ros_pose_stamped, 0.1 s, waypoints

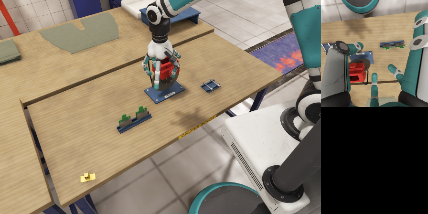R 525 298 320, 0 0 -100, 70 71 0, 83, tips 0 -56 147, 112 -36 129, 27 37 147, -27 37 147, -112 -36 129. Base. Camera -167 521 892, 64 -20 -74, -32 -95 -2
pose: {position: {x: 0.5249, y: 0.2981, z: 0.3200}, orientation: {x: -0.378, y: -0.926, z: 0.002, w: 0.001}}
gripper: {position: 0.0826}
thumb: {thumb_x: 0.0000, thumb_y: -0.0557, thumb_z: 0.1470}
index: {index_x: 0.1124, index_y: -0.0364, index_z: 0.1293}
middle: {middle_x: 0.0271, middle_y: 0.0374, middle_z: 0.1471}
ring: {ring_x: -0.0271, ring_y: 0.0373, ring_z: 0.1471}
little: {little_x: -0.1124, little_y: -0.0364, little_z: 0.1293}
base: {forward: 0.0000, left: 0.0000, turn_left: 0.000}

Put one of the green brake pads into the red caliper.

pose: {position: {x: 0.5306, y: 0.3101, z: 0.3090}, orientation: {x: -0.418, y: -0.908, z: -0.001, w: 0.002}}
gripper: {position: 0.0557}
thumb: {thumb_x: 0.0000, thumb_y: -0.0431, thumb_z: 0.1470}
index: {index_x: 0.1124, index_y: -0.0371, index_z: 0.1290}
middle: {middle_x: 0.0180, middle_y: 0.0246, middle_z: 0.1471}
ring: {ring_x: -0.0180, ring_y: 0.0246, ring_z: 0.1471}
little: {little_x: -0.1124, little_y: -0.0371, little_z: 0.1290}
